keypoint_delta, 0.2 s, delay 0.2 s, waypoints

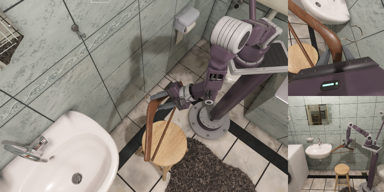R 32 773 318, -72 69 6, -55 -63 55, 49. Camera 1658, -3 91 41, 100 3 0

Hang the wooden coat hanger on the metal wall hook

R473435501448451544489443532
